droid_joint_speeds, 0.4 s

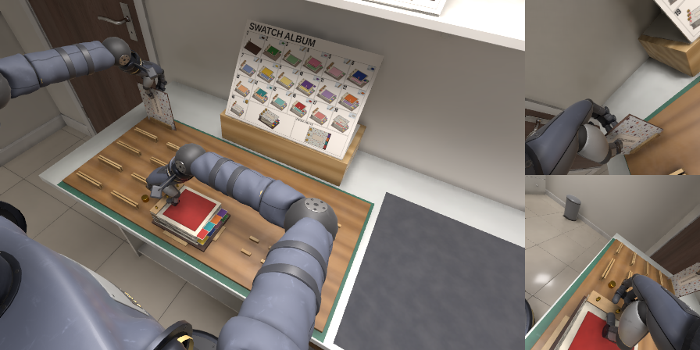R joints 71 -1 -94 82 81 -48 -8, 396 211 65, -8 -1 -100, -1 100 -1, 9, tips 17 30 107, 18 62 108, 6 45 63, -11 43 56, -22 42 51. L joints 88 55 -98 64 75 -46 14, 685 482 156, 0 18 -98, -100 0 0, 18, tips 15 -30 124, 23 -64 125, 6 -62 125, -10 -40 66, -21 -39 60. Torso joints 707. Base. Camera 92 -241 748, 58 29 -76, 48 -87 3

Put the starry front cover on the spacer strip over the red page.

[-0.01, -0.01, -0.01, -0.01, -0.02, 0.01, 0.02, 1.00, 0.000, 0.000, 0.000, 0.000, 0.000, 0.000, 0.000, 0.000, 0.000, 0.000, 0.000, 0.000, 0.000, 0.000, 0.000, 0.00, 0.00, 0.00, -0.01, 0.01, 0.00, -0.01, 0.92, -0.001, -0.011, 0.000, 0.000, 0.015, 0.000, 0.000, 0.015, 0.001, 0.000, 0.000, 0.000, 0.000, 0.000, 0.000, 0.000, 0.000, 0.000, 0.000]
